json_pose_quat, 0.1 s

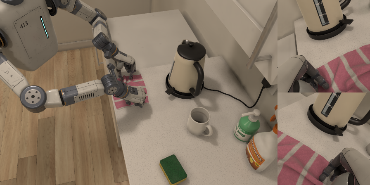R 507 95 924, -11 11 -99, 71 70 0, 15, tips 16 20 124, 16 55 124, 6 43 73, -10 40 65, -21 39 58. L 398 206 925, 21 -20 -96, -72 -69 -1, 20, tips 16 -14 124, 16 -55 126, 6 -43 74, -10 -40 66, -22 -39 59. Camera 869 -461 1782, -34 55 -77, 85 53 0
{"right": {"position": [0.507, 0.095, 0.924], "rotation": [0.071, -0.385, -0.920, -0.031], "gripper": 0.015, "thumb": [0.016, 0.020, 0.124], "index": [0.016, 0.055, 0.124], "middle": [0.006, 0.043, 0.073], "ring": [-0.010, 0.040, 0.065], "little": [-0.021, 0.039, 0.058]}, "left": {"position": [0.398, 0.206, 0.925], "rotation": [0.053, 0.909, -0.390, 0.136], "gripper": 0.020, "thumb": [0.016, -0.014, 0.124], "index": [0.016, -0.055, 0.126], "middle": [0.006, -0.043, 0.074], "ring": [-0.010, -0.040, 0.066], "little": [-0.022, -0.039, 0.059]}}

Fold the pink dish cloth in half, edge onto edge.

{"right": {"position": [0.507, 0.095, 0.921], "rotation": [0.072, -0.386, -0.919, -0.029], "gripper": 0.007, "thumb": [0.016, 0.026, 0.123], "index": [0.017, 0.052, 0.123], "middle": [0.006, 0.043, 0.070], "ring": [-0.010, 0.040, 0.062], "little": [-0.021, 0.039, 0.057]}, "left": {"position": [0.397, 0.205, 0.922], "rotation": [0.056, 0.909, -0.390, 0.132], "gripper": 0.007, "thumb": [0.016, -0.025, 0.123], "index": [0.017, -0.047, 0.123], "middle": [0.006, -0.043, 0.072], "ring": [-0.010, -0.040, 0.063], "little": [-0.021, -0.040, 0.057]}}
